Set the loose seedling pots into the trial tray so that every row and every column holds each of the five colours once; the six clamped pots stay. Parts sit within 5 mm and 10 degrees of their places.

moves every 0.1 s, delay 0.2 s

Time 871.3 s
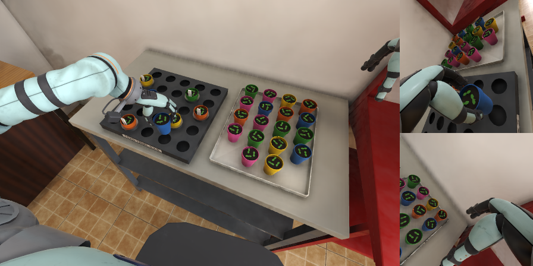C554 R587566328500600500525500597081t513490603i518589604m503589605e613500241 L466607335501600500406501465044t512489604i518433605m503433605e381567290 E515550

L499511499
L500508499t502486498
L499504499
hold
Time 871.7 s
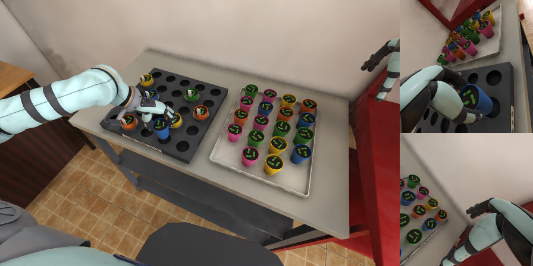C554 R587566328500600500525500597081t513490603i518589604m503589605e613500241 L465613335501600500406500465044t512489604i518433605m503433605e381570289 E515550

hold
hold
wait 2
L501499498
hold
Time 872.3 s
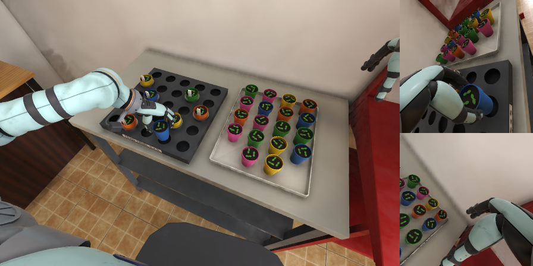C554 R587566328500600500525500597081t513490603i518589604m503589605e613500241 L465614335500600500406500465044t513489604i518433605m503433605e381570289 E515550

hold
hold
L500504499
L500509499
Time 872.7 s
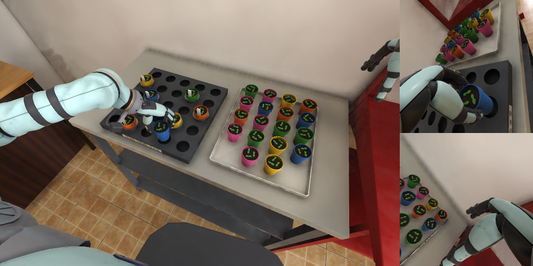C554 R587566328500600500525500597081t513490603i518589604m503589605e613500241 L465614335500600500406500465044t513489604i518433605m503433605e381570289 E515550

L500511499
L500511499
L499510499
L499508499
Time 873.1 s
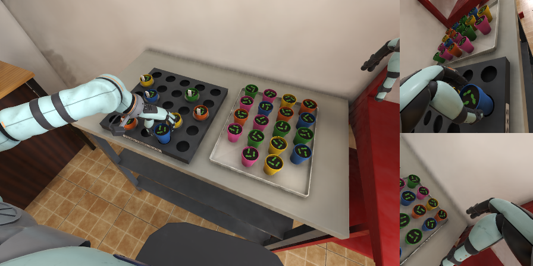C554 R587566328500600500525500597081t513490603i518589604m503589605e613500241 L465619335500600500406500465044t513489604i518433605m503433605e382573288 E515550

L500506499
L501504499
hold
L500499499
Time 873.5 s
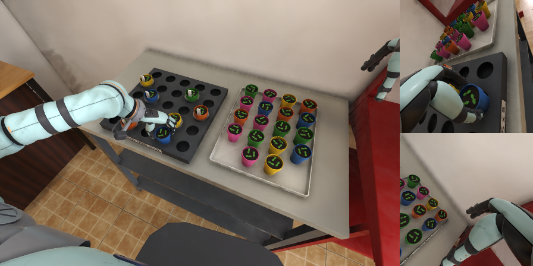C554 R587566328500600500525500597081t513490603i518589604m503589605e613500241 L465623335500600500406500465044t513489604i518433605m503433605e382575288 E515550

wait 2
Lt500493500i500505500m500503500
Lt500501500i500501500m500501500
Li500499500m500499500
Lt500501500i500498500m500498500
Lt500501500i500497500m500497500
Lt500502500i500497500m500497500
Lt500508500i500492500m500492500
Lt500509500i500490500m500490500
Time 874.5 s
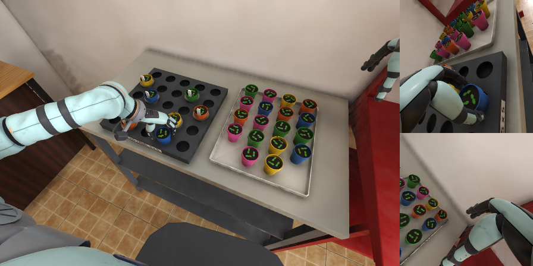C554 R587566328500600500525500597081t513490603i518589604m503589605e613500241 L465623335500600500406500465050t512492604i518430605m503430605e382575288 E515550

hold
hold
hold
hold
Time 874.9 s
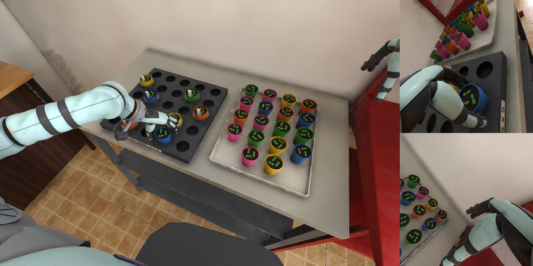C554 R587566328500600500525500597081t513490603i518589604m503589605e613500241 L465623335500600500406500465068t512501604i518420605m503420605e382575288 E515550

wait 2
L500492499
L500485499
L501479499
L503474498
L509470496e503490509
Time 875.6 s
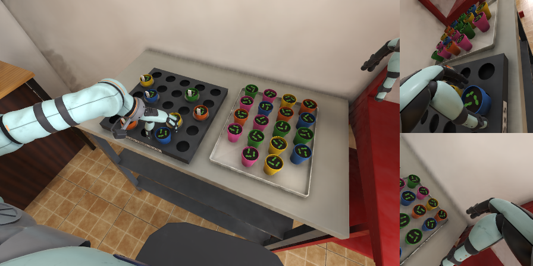C554 R587566328500600500525500597081t513490603i518589604m503589605e613500241 L465619335500600500406500465068t512501604i518420605m503420605e382572289 E515550

L518468493
L529473491
L539481489
L545489486
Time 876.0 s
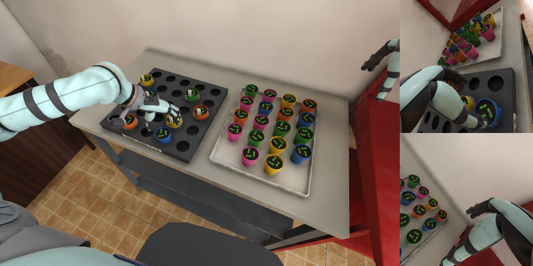C554 R587566328500600500525500597081t513490603i518589604m503589605e613500241 L471606333500600500406500465068t512501604i518420605m503420605e385568295 E515550

L548494484
L548495483
L547496483e543513523
L547498483
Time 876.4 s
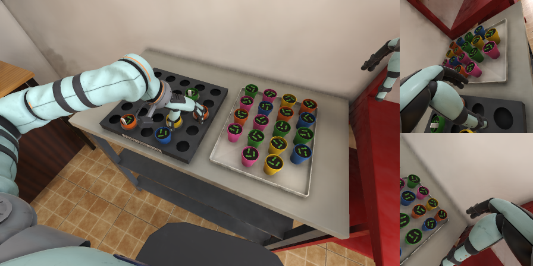C554 R587566328500600500525500597081t513490603i518589604m503589605e613500241 L491603328500600500406500465068t512501604i518420605m503420605e400572308 E515550

L548499483
L548500483
L548499484
L546499485e549506507
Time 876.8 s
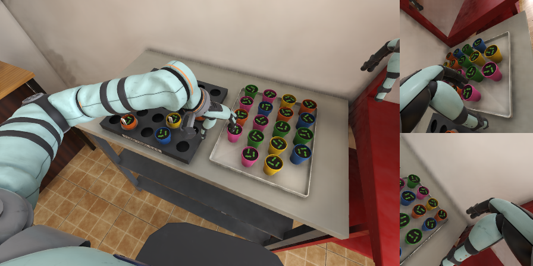C554 R587566328500600500525500597081t513490603i518589604m503589605e613500241 L513603321500600500406500465068t512501604i518420605m503420605e422576316 E515550

L544499485
L540501486
L536504488
L530510490
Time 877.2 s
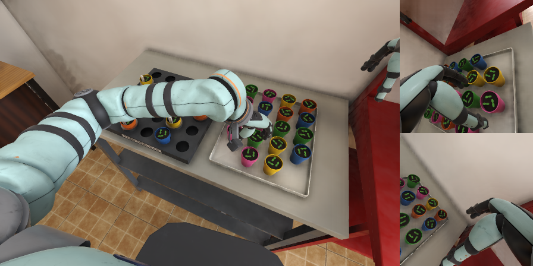C554 R587566328500600500525500597081t513490603i518589604m503589605e613500241 L533603314500600500406499465068t512501604i518420605m503420605e443577319 E515550

L524516492
L517521494
L510523496
L504522498
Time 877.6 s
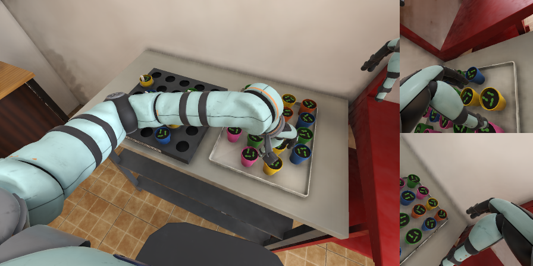C554 R587566328500600500525500597081t513490603i518589604m503589605e613500241 L546609310500600500406500465068t512501604i518420605m503420605e454581316 E515550

L501520499
L499517499
L498513498
L498510499
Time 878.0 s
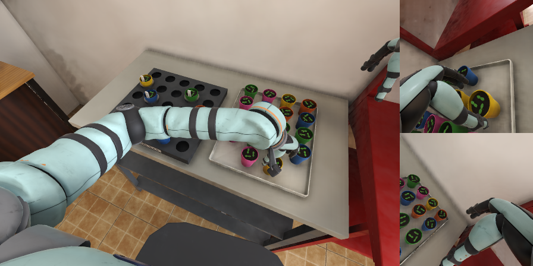C554 R586566328500600500525500597081t513490603i518589604m503589605e613500241 L549619310500600500406500465068t512501604i518420605m503420605e454586313 E515550

L498507499
L499503499
hold
hold
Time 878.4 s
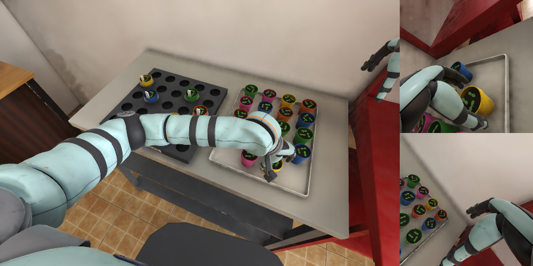C554 R587566328500600500525500597081t513490603i518589604m503589605e613500241 L549624309500600500406500465068t512501604i518420605m503420605e454589312 E515550

hold
hold
L498498500
L497499500
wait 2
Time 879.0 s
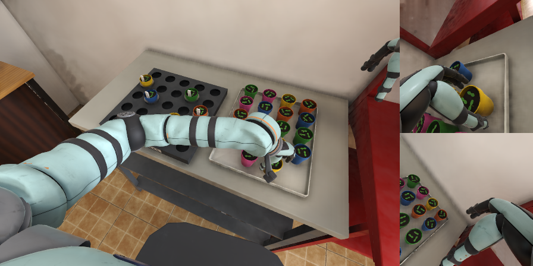C554 R587566328500600500525500597081t513490603i518589604m503589605e613500241 L548624310500600500406500465068t512501604i518420605m503420605e453589312 E515550

hold
Lt500494500i500505500m500505500
hold
Li500505500m500505500
Lt500495500i500505500m500505500
Lt500495500i500505500m500505500
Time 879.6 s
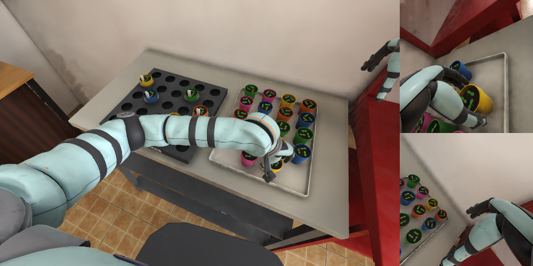C554 R587566328500600500525500597081t513490603i518589604m503589605e613500241 L548624310500600500406500465058t513496604i518425605m503425605e453589312 E515550

Lt500495500i500505500m500505500
Lt500495500i500505500m500505500
Lt500495500i500505500m500505500
Lt501500500i500505500m500505500
Lt500498500i500501500m500501500
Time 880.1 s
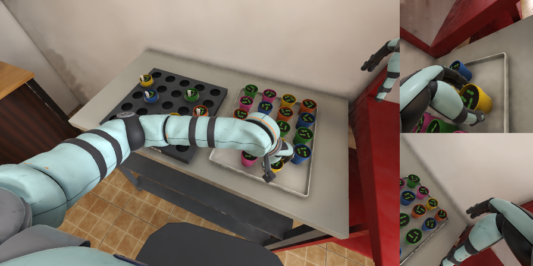C554 R587566328500600500525500597081t513490603i518589604m503589605e613500241 L548624310500600500406500465046t513491604i518432605m503432605e453589312 E515550

Lt500491499i500504499m500501499
Lt500485498i500506499m500502499
Lt501485498i499508499m500504499
Lt501485498i499510499m501506499
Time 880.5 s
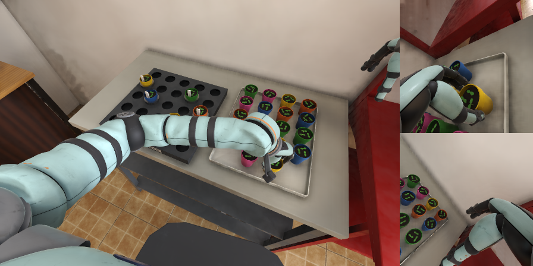C554 R587566328500600500525500597081t513490603i518589604m503589605e613500241 L548624310500600500406500465045t513489604i518432605m503432605e453589312 E515550

hold
hold
L499492500
L499485500
L498479500
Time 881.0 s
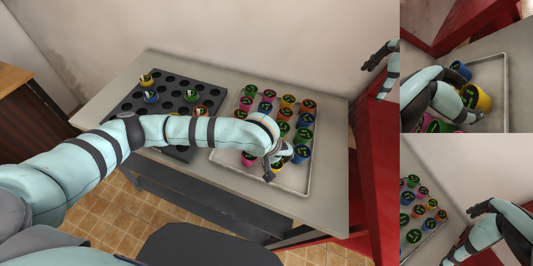C554 R587566328500600500525500597081t513490603i518589604m503589605e613500241 L548624310500600500406500465044t513489604i518433605m503433605e453588312 E515550

L498474499
L497468499
L493465501
L482465503e489484509
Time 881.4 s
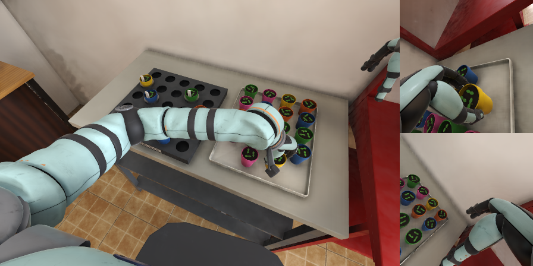C554 R587566328500600500525500597081t513490603i518589604m503589605e613500241 L548614310500600500406500465044t513489604i518433605m503433605e454582315 E515550

L471468505
L461478509
L454488511
L452494513
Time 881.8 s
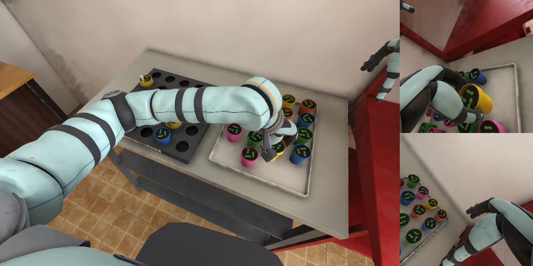C554 R586567328500600500525500597081t513490603i518589604m503589605e612500241 L539600312501600500406501465044t513489604i518433605m503433605e444576319 E515550

L453497514
L453498513
L453498513e453499488
L455499512
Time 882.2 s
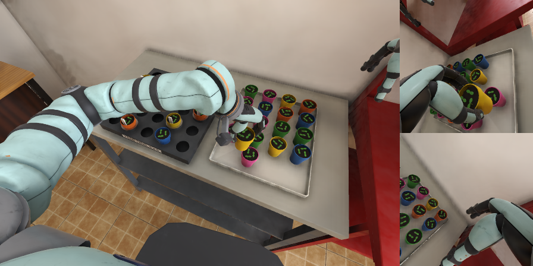C554 R587566328500600500525500597081t513490603i518589604m503589605e613500241 L518598318501600500406501465044t513489604i518433605m503433605e423574317 E515550

L457500511
L459501510
L462504509
L466508508
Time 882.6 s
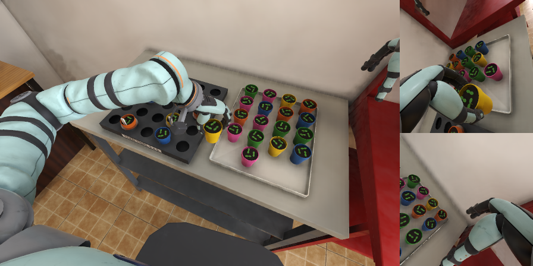C554 R587566328500600500525500597081t513490603i518589604m503589605e613500241 L499598323501600500406501465044t513489604i518433605m503433605e404572310 E515550

L471512507
L477516505e483508482
L482520503
L488521502
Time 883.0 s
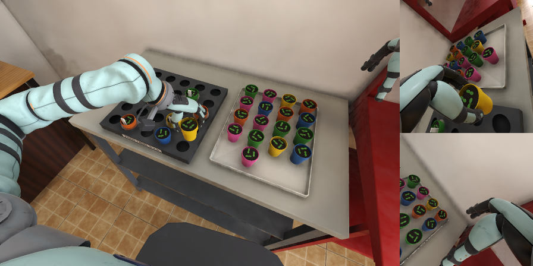C554 R587566328500600500525500597081t513490603i518589604m503589605e613500241 L485602327501600500406501465044t513489604i518433605m503433605e392573301 E515550

L494521500
L498519499
L499517499
L499516499
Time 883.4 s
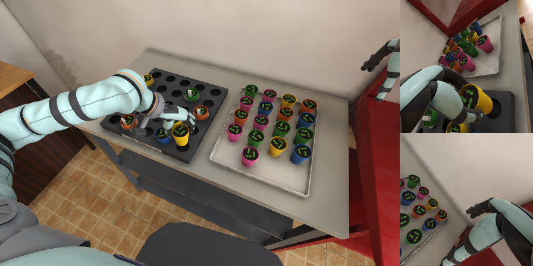C554 R587566328500600500525500597081t513490603i518589604m503589605e613500241 L481612327501600500406501465044t513489604i518433605m503433605e390578296 E515550

L500514499
L500511499
L500508499
L500506499
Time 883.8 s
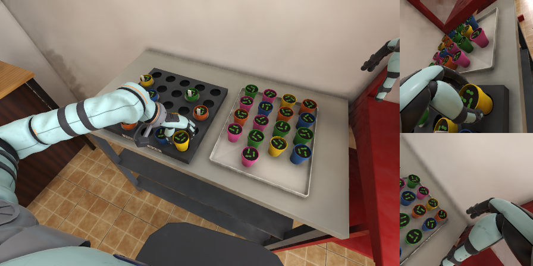C554 R587566328500600500525500597081t513490603i518589604m503589605e613500241 L480620328500600500406500465044t513489604i518433605m503433605e390582294 E515550

L500505499
hold
hold
hold
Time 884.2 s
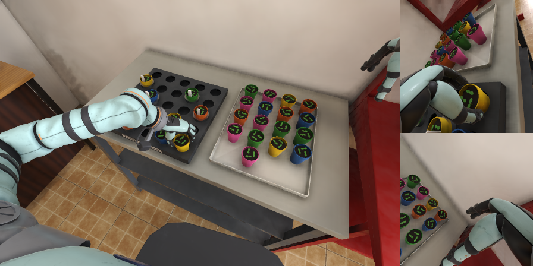C554 R587566328500600500525500597081t513490603i518589604m503589605e613500241 L480623328500600500406500465044t513489604i518433605m503433605e391583293 E515550

hold
hold
L501499499
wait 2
L500498499
hold
Lt501489499i500507499m500504499
Lt500496500i500502500m500501500
Lt500501500i500499500m500499500
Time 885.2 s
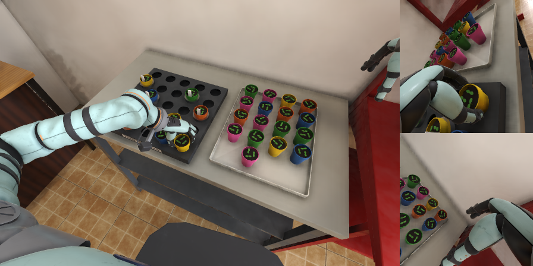C554 R587566328500600500525500597081t513490603i518589604m503589605e613500241 L481623328500600500406500465044t513489604i518433605m503433605e391583293 E515550

Lt500501500
Lt500502500i500498500m500498500
Lt500502500i500498500m500497500
Lt500505500i500494500m500494500
Lt500510500i500490500m500490500
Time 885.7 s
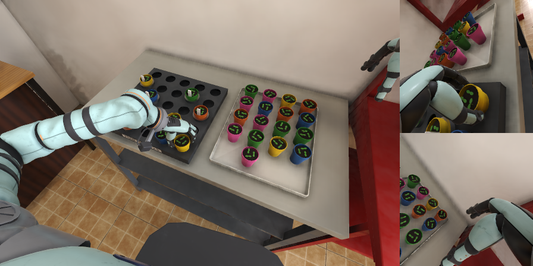C554 R587566328500600500525500597081t513490603i518589604m503589605e613500241 L481623328500600500406500465049t512492604i518430605m503430605e391583293 E515550

Lt500508500
hold
hold
hold
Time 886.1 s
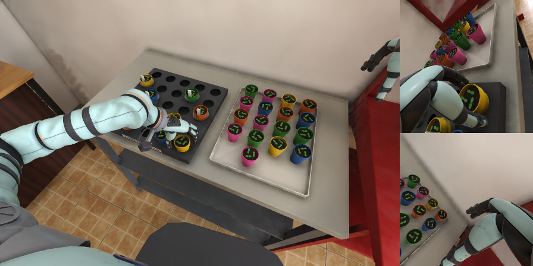C554 R587566328500600500525500597081t513490603i518589604m503589605e613500241 L481623328500600500406500465068t512501604i518421605m503420605e391583293 E515550

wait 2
L500492499
L500485498
L501480498
L503475499
L508471497
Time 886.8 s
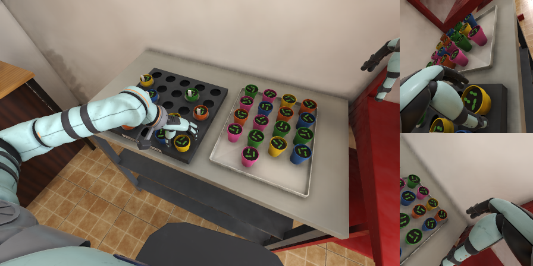C554 R587566328500600500525500597081t513490603i518589604m503589605e613500241 L481619327500600500406500465068t512501604i518421605m503420605e390580295 E515550

L516469494e512490517
L528473491
L539480490
L545488489
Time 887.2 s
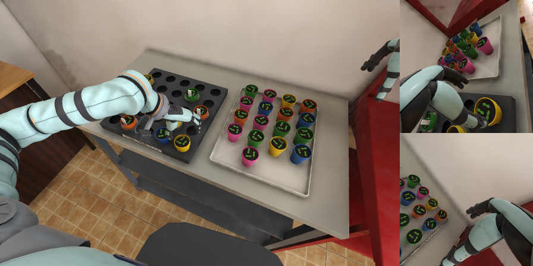C554 R587566328500600500525500597081t513490603i518589604m503589605e613500241 L486607326500600500406500465068t512501604i518421605m503420605e396576303 E515550

L548494489
L546498489e547510518
L543499489
L540501489
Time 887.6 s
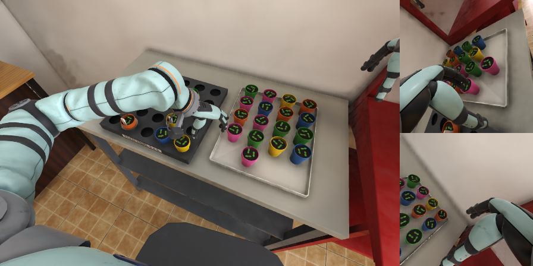C554 R587566328500600500525500597081t513490603i518589604m503589605e613500241 L506603322500600500406500465068t512501604i518421605m503420605e416578314 E515550

L537505490
L532511492
L526517494
L518521495
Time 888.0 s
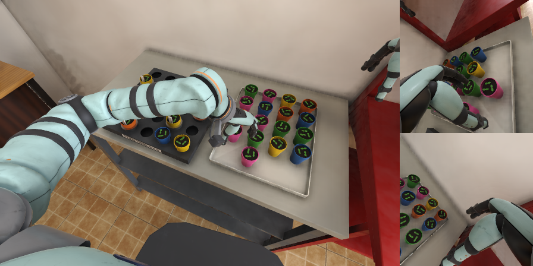C554 R587566328500600500525500597081t513490603i518589604m503589605e613500241 L524605318500600500406500465068t512501604i518421605m503420605e433580317 E515550

L511522496
L504521497e503518489
L500519498
L499516499
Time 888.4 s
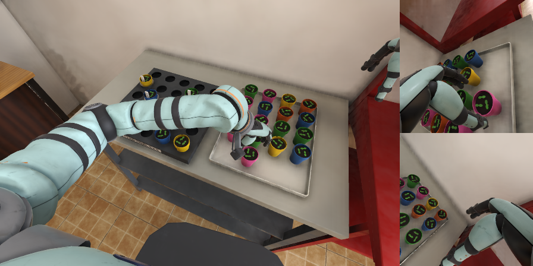C554 R587566328500600500525500597081t513490603i518589604m503589605e613500241 L532615316500600500406500465068t512501604i518421605m503420605e438587313 E515550

L499513499
L499510499
L499508500
hold
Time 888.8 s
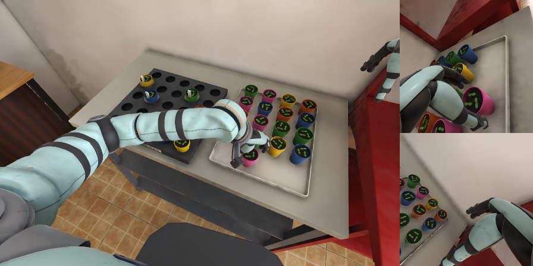C554 R587566328500600500525500597081t513490603i518589604m503589605e613500241 L532622316500600500406500465068t512501604i518421605m503420605e437592311 E515550

hold
hold
hold
hold
L498499499
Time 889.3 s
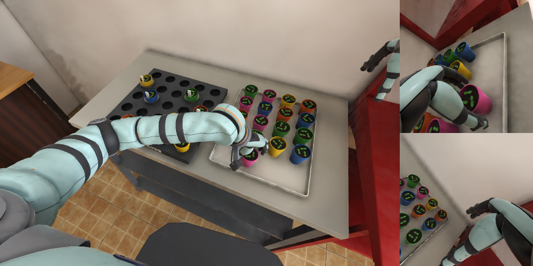C554 R587566328500600500525500597081t513490603i518589604m503589605e613500241 L532624316500600500406500465068t512501604i518421605m503420605e437592311 E515550

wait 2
Lt500496500i499503500m500503500
Lt500494500i499506500m500505500
Lt500494500m500505500
Lt500494500i500505500m500505500
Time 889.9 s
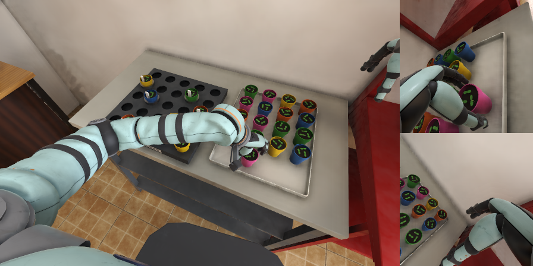C554 R587566328500600500525500597081t513490603i518589604m503589605e613500241 L532624316500600500406500465062t513498604i518423605m503423605e437592310 E515550

Lt500495500i500505500m500505500
Lt500495500i500505500m500505500
Lt500495500i500505500m500505500
Lt500495500i500505500m500505500
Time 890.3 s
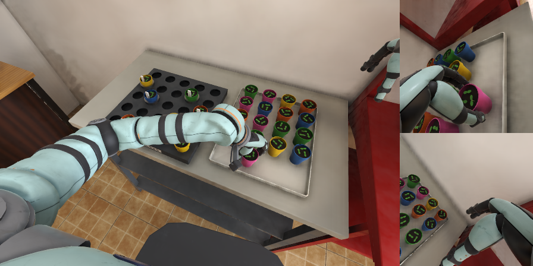C554 R587567328500600500525500597081t513490603i518589604m503589605e613500241 L532624316500600500406500465050t513492604i517430605m503429605e437592310 E515550

Lt500496500i500505500m500505500
Lt500498500i500501500m500501500
Lt500492500i500504500m500501500
Lt501486498i500507499m500503499
Lt501485498i500508499
Lt501485498i500510499m500506499
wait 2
